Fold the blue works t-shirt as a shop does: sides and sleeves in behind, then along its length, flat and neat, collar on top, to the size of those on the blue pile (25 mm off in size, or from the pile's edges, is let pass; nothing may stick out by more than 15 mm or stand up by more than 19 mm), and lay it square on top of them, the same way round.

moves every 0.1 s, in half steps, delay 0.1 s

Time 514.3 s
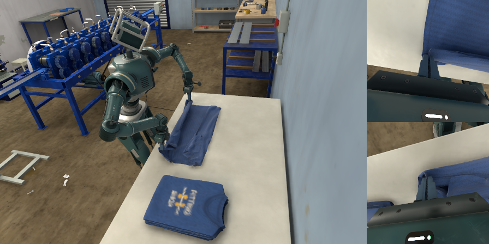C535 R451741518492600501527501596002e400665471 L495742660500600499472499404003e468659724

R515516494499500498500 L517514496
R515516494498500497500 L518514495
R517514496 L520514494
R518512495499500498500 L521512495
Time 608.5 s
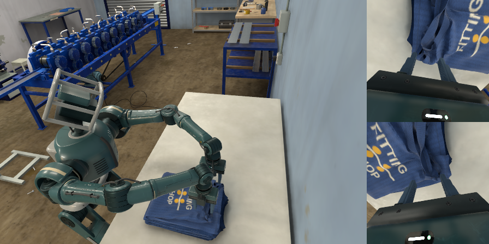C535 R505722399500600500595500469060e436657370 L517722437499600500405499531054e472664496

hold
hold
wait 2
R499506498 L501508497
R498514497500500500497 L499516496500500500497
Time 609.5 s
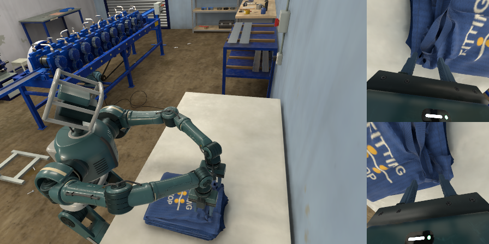C535 R505727399500600500595500470054e436658370 L517728436499600500405499531051e472667495

R499524498 L499530496
R500524500 L501530497
R500522500 L500524500
R500516500500500500492 L500518500500500500491
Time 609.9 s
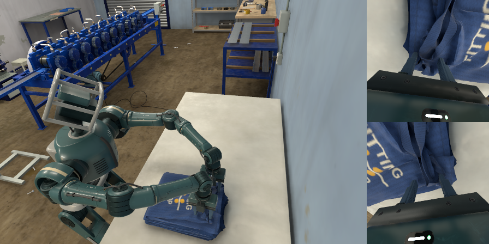C535 R505732398500600500595500470054e437661369 L517734435499600500405499531051e472670494

R504508499 L502512499
R506504498499500498484 L506504498499500498490
R506502498 L506500498499500498490
R506500498500500500493 L506500498500500500490
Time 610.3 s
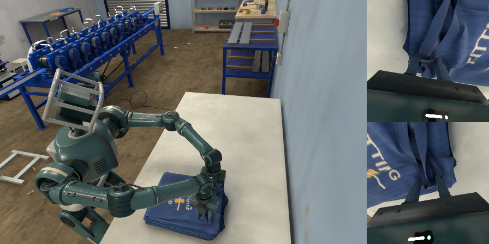C535 R505734398500600500595500469038e437663370 L518736435500600500405500531033e472672493

R509500499 L506500498
R509500499500500500490 L506500498500500500490
R506500498500500500490 L504500499502500499490
R508500497500500500490 L504500499502500499493
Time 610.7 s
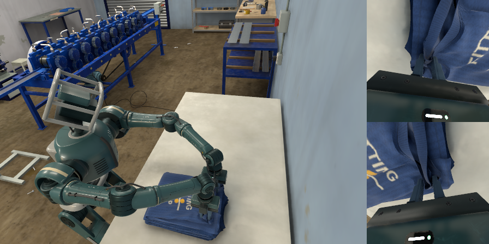C535 R507734398500600500595500469021e438664372 L519736435500600500405500531018e472672492

R508500497500500500490 L506500498500500500500
R508500497500500500495 L506500498500500500494
R506500498 L506500498500500500494
R506500498500500500495 L506502498
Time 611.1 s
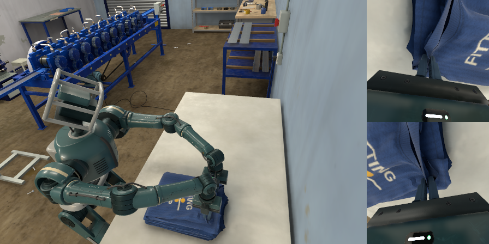C535 R509734397500600500595500469006e439665373 L521736434500600500405500531007e472673490

R509500499 L506502498
R509500499 L506500498
hold
R502500499
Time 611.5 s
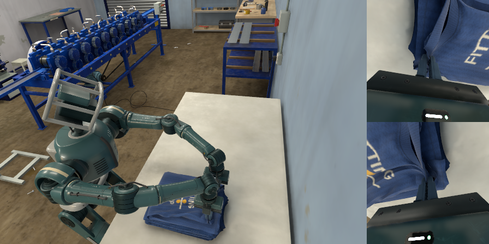C535 R510734397500600500595500469003e439666375 L522736434500600500405499531007e471673488

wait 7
R502500496 L504500499
R507498493 L506498498
R508498490 L508496497499500498500
R509498489499500498500 L509494496
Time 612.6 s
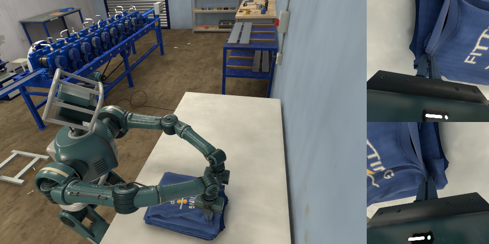C535 R511734396500600500595500469003e440666375 L522736434500600500405499531007e471673487

R510498486 L512494497
R512498485501500497500 L512496497501500497500
R513500487501500497500 L512498497
R513502487 L512500497499500498500
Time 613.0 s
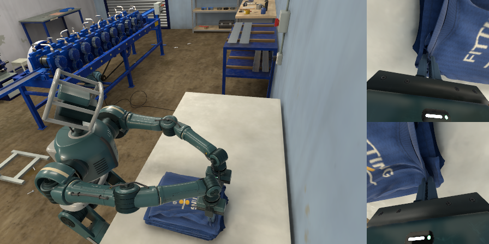C535 R513733393501600500595499470003e440667376 L525734433501600500405501531007e470673485

R511504488499500498500 L512502497499500498500
R511502488498500497500 L512502497
R510502490 L511500498501500497500
R509502492 L509500499
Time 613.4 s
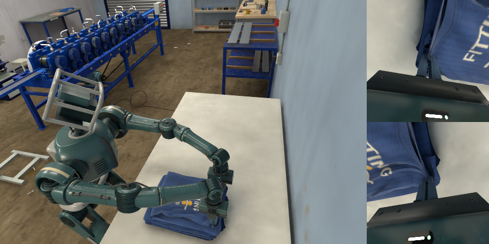C535 R515733391503600500595497470003e441669377 L527735432502600499405502531007e469675481

hold
hold
hold
R502502499
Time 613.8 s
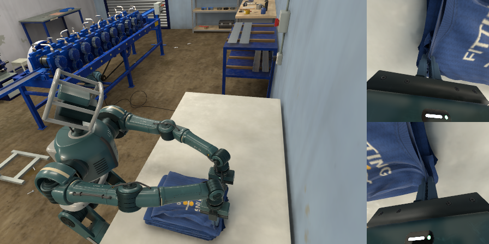C535 R517734390503600499595497470003e441670379 L528735432503600499405503531007e468675479

hold
R502500499499500498510 L503500501499500498508
R502498499499500496509 L504500499498500497500
R503498498498500494516 L504498499498500494514
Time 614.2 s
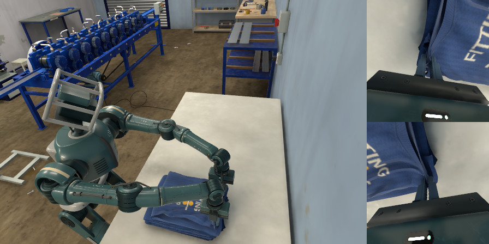C535 R517734390504600499595496469010e441670379 L529735432503600499405504531014e468675480

R506498498497500492500 L503498498497500492500
R507498500497500492517 L505496497497500492511
R507498500497500492500 L508498497497500492500
R509498496496500491513 L509498496496500491510
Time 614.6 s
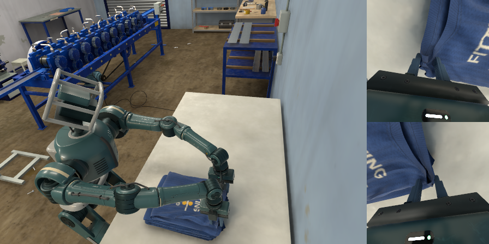C535 R518733389510599497595490470033e440668376 L530734432509600497405510530035e470673484

R511498495498500489500 L511498498498500489500
R511498498498500489508 L509498496498502489506
R512498497496500491500 L512498497496500491500
R515498494495500489500 L515498497495500489500
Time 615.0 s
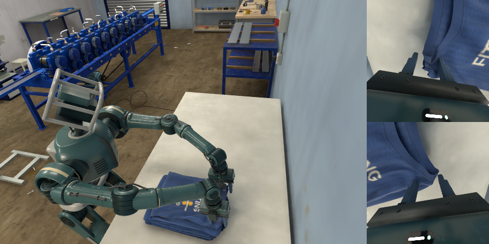C535 R520733389517598495594482470050e439666374 L532734431517598495406517531049e471672487

R517500496497500488500 L517498493497500488500
R520500494497500488500 L520498494497500488500
R523500491497500488500 L524498493495500486500
R528502491495500486500 L529500493495500486500
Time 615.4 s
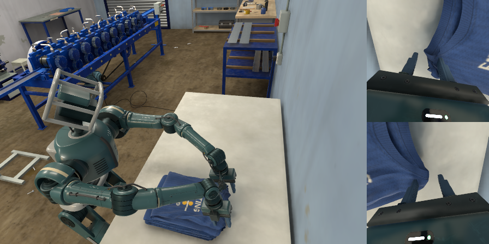C535 R525733387526596492592473471050e439665373 L536733430526596492408527530049e471672489

R528502491495500486500 L529500493497500488500
R523500491498500489500 L526500492496500491500
R519500492497500492500 L520500494497500492500
R514498495 L514498495498500494500
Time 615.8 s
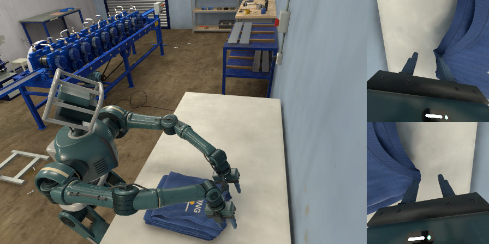C535 R530733385534593489589464471050e439667374 L542733428533594489411535529049e471673487

R507496500499500498500 L508496497
R503490501501500497497 L504490499
R502484499500500500497 L502484499
R502478499500500500500 L500480500500500500497
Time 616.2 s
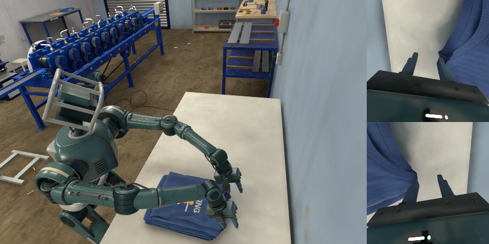C535 R531731385536593489588462472047e440667375 L543732428535593489412537528049e471673486

R501476502 L500478500
R499478498 L500476500
R500482500 L499478498
R500486500500500500497 L500486500
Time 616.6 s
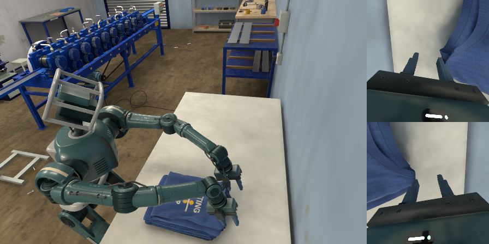C535 R531727385536593489588462472047e439664375 L543727428535593489412537528046e470671486

R500492500500500500497
hold
hold
hold
R496482505501500502500 L497482502501500502497
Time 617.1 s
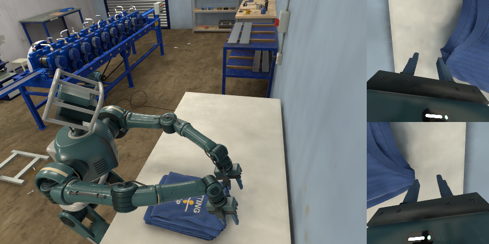C535 R532725385536593489588462472044e439664375 L543725428535593489412537528046e470670486

R492464510501500504497 L490464507
R486452515501500504500 L485452510501500504500
R482450520502500506500 L481450515502500506495
R476456519503500508500 L474456515503500508500
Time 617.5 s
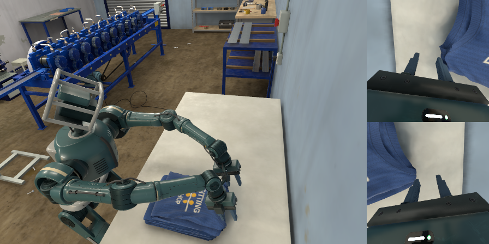C535 R530718387534593489589465472041e438660375 L542719429534594489411535529043e471666488

R470462520503500508495 L470462516502500511500
R463466520504500509500 L464466518502500511500
R457468522503500512497 L457468519502500511495
R454470524503500512500 L453472520503498512500
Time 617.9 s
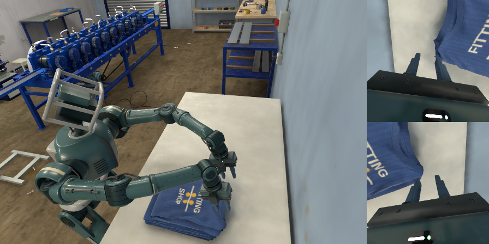C535 R523710391528596491591471471036e436653373 L535710433527596491409529530038e471660494

R451476524503498512500 L449476520505498514500
R449484520503498512500e482470484 L447482519505498511500e496474529
R449488520503498512497 L450488519505498511497
R452492518502498511500 L454492517503500512500
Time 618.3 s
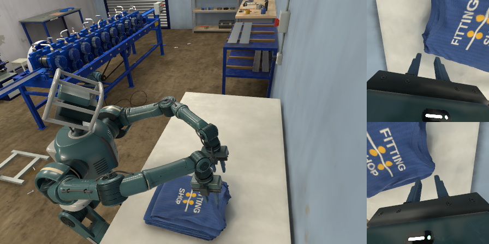C535 R513704396520598494593479471033e433647370 L524704437519598494407520529033e471654502

R461496514504500509500 L460496513502500511500
R478498507 L478500507
R492500503
L500500500
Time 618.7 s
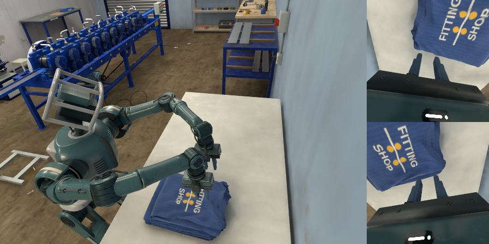C535 R504703399514599496595486471030e430644367 L516703440513599496405514529030e470652506

hold
R498500501 L498500501
R485500503499498503500 L485500506499500503500
R471500507501498504503 L471502510501498504503
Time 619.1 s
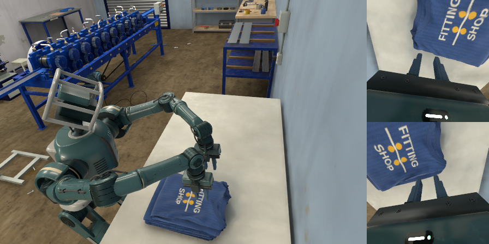C535 R504703399513599496595486471030e430644367 L515703440513599496405514529030e470652506

R457502512502498506500 L459502514502498506500
R450502512502500506503 L451502514502498506503
R446504513503500508500 L448502516503498508500
R442506515503498508503 L442504518503500508503
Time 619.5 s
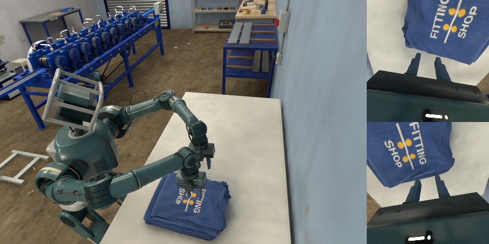C535 R496704402510599497595490472036e427642363 L507704443509600497404510528036e470651512

R441508516502498506500 L440508519503500508500
R441510516502500506504 L441510521502498506504
R442514515502500506500 L445514518502498506500e495496528
R444518514502500506504 L446520517502500506504e495498525
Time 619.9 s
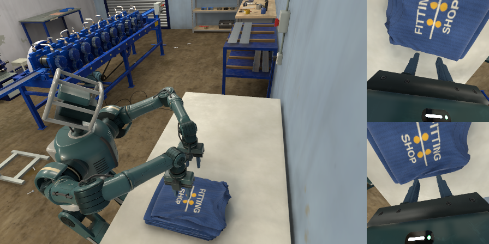C535 R483705405505600499596495472043e422639358 L494705447505600499404505527043e469650519

R447526512502500506500 L448526516502500506500e497504524
R453530510501500504503 L454530514501500504503e499508520
R461532510501500504500 L462532511501500504500e500508517
R470528509 L469528511
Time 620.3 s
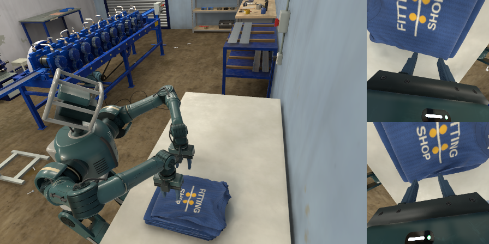C535 R471711408501600500596498473050e419639355 L483711450501600500404501527050e468651524

R482516505 L483516507
L494504502
hold
hold
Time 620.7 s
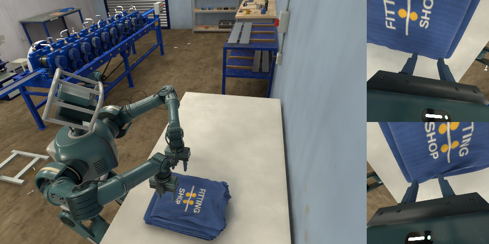C535 R467714409500600500596500472050e419640354 L479714452500600500404500527050e468652525

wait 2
R496508501 L496508501
R489516502 L489516502
R488522503 L486522505
R486526505 L486524505
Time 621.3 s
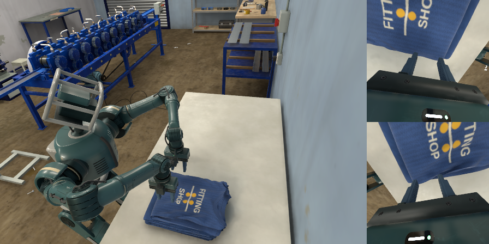C535 R466716409500600500596500472050e419640353 L478716452500600500404500527050e468653526

R486528505 L488528503
R488530503 L488530503
R491532501 L491532504
R494534502 L492534503
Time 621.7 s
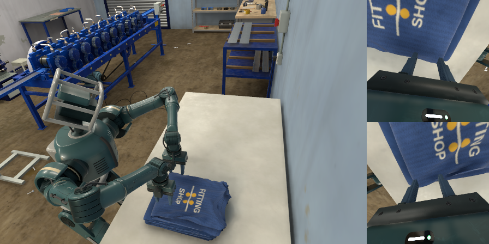C535 R463722410500600500596500473050e420642353 L475722453500600500404500527050e469655526

R494534502 L497534502
R496532501 L496534501
R498530501 L498530501
R500530500 L498528501
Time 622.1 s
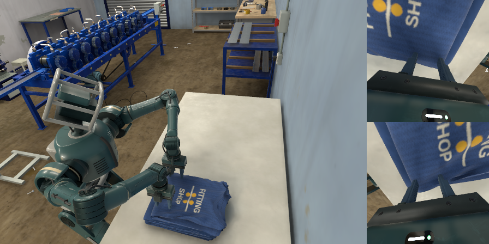C535 R461730410500600500596500473050e422645353 L473730453500600500404500527050e470659526

R500526500 L500526500
R500520500e506504505 L500522500
R500510500e502500503 L500512500
Re499496503
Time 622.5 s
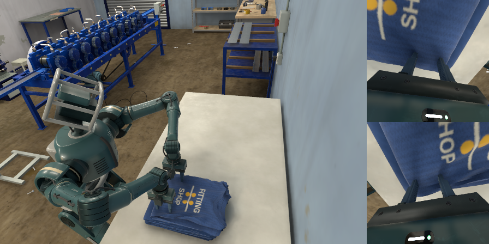C535 R461735410500600500596500473050e424647354 L473735453500600500404500527050e471661526

hold
hold
R500506500 L500506500
R500510500 L500510500
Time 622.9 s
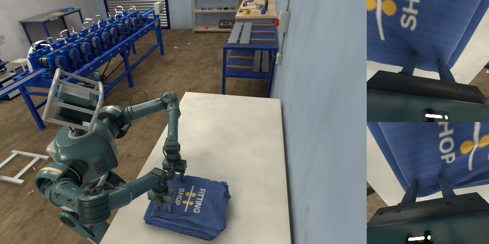C535 R461736410500600500596500473050e424647354 L473735453500600500404500527050e471662526

L500510500
hold
hold
hold
R500506500 L500506500
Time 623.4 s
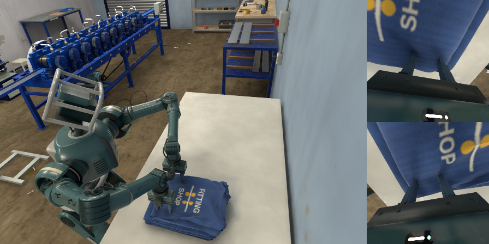C535 R461737410500600500596500473050e424647354 L473737453500600500404500527050e471662525

R500508500 L500510500
R500506500
R502504499
hold
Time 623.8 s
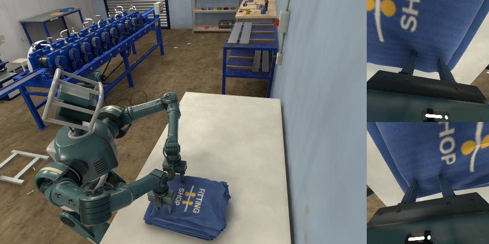C535 R461738410500600500596500473050e424648355 L473737453500600500404500527050e471663525

hold
R498502501 L497504502
R496502501 L497502502
R493502500 L494502502
R491502501 L489502502
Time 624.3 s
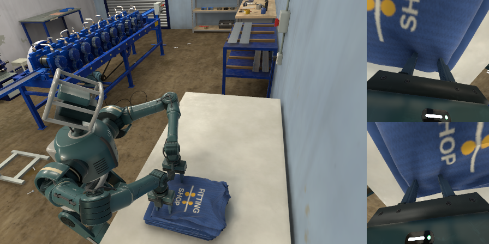C535 R461738410500600500596500473050e424648355 L473737453500600500404500527050e471662525

R489502502 L489502502
R488502501 L489502502
R488502501 L488504503e499494498
R490500500 L488504503
